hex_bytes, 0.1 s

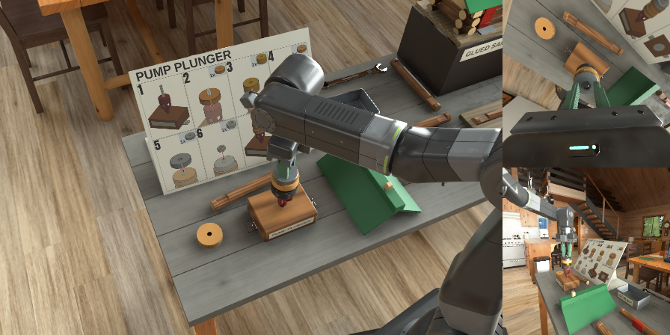R 75 762 573, 0 100 0, 41 0 91, 27. Base. Camera 952, 0 80 60, 100 -1 0

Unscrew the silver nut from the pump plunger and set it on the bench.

7F98037FD800800A92C0F800800800
